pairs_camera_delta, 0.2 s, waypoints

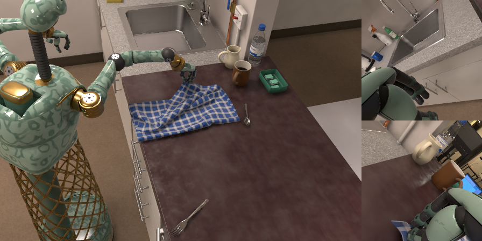R 35 -184 1754, 0 67 75, 95 -24 22, 0, tips 13 25 104, 17 37 104, 3 37 105. L -538 -327 1765, -6 69 72, -62 54 -57, 22, tips 13 -22 105, 18 -57 106, 4 -57 106. Camera 1173, 5 -69 -72

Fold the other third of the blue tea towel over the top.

R: position x=+13 y=+2 z=-30 rotation rx=+2.9 ry=+1.7 rz=-2.1 thumb thumb_x=+4 thumb_y=+35 thumb_z=-18 index index_x=-3 index_y=-22 index_z=-15 middle middle_x=+2 middle_y=-12 middle_z=-8 | L: position x=-2 y=+1 z=-2 grip=+1 thumb thumb_x=+0 thumb_y=+0 thumb_z=+0 middle middle_x=+0 middle_y=+1 middle_z=-1
